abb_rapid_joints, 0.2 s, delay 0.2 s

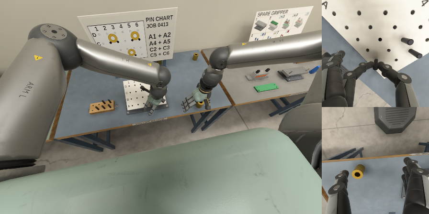R joints 108 57 -125 127 -68 -4 66, 402 -284 944, 0 0 -100, 0 100 0, 126, tips 0 -75 145, 23 74 147, 0 74 147, -23 74 147. L joints 97 -5 -117 98 -69 -17 -32, 496 -52 918, 36 5 -93, 68 -70 22, 6, tips 0 13 144, 23 -77 145, 0 -10 146, -23 -89 140. Torso joints 803. Base. Camera 120 -16 1511, 48 -9 -87, -20 -98 0
T_ROB_R: MoveAbsJ [107.7,56.9,-125.4,126.8,-67.9,-4.2,66.1], vmax, fine, tool0;
T_ROB_R: g_MoveTo 126.1;
T_ROB_R: Set_thumb [0.0,-75.3,145.1];
T_ROB_R: Set_index [23.0,73.7,146.7];
T_ROB_R: Set_middle [0.0,73.7,146.7];
T_ROB_R: Set_ring [-23.0,73.7,146.7];
T_ROB_L: MoveAbsJ [97.0,-4.7,-117.3,97.6,-68.7,-16.7,-31.5], vmax, fine, tool0;
T_ROB_L: g_MoveTo 5.9;
T_ROB_L: Set_thumb [0.0,13.4,144.0];
T_ROB_L: Set_index [23.0,-77.4,145.3];
T_ROB_L: Set_middle [0.0,-10.2,145.7];
T_ROB_L: Set_ring [-23.0,-88.9,140.1];
Set_torso [802.5];
Set_base [0.0,0.0,0.0];

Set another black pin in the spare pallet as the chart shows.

T_ROB_R: Set_index [23.0,73.6,146.8];
T_ROB_R: Set_middle [0.0,73.6,146.8];
T_ROB_R: Set_ring [-23.0,73.6,146.8];
T_ROB_L: MoveAbsJ [96.5,-4.8,-117.7,96.9,-68.1,-17.0,-32.2], vmax, fine, tool0;
T_ROB_L: g_MoveTo 0.0;
T_ROB_L: Set_thumb [0.0,0.8,138.4];
T_ROB_L: Set_index [23.0,-78.1,144.9];
T_ROB_L: Set_middle [0.0,9.7,135.7];
T_ROB_L: Set_ring [-23.0,-88.6,140.4];
Set_base [0.0,-0.1,0.0];
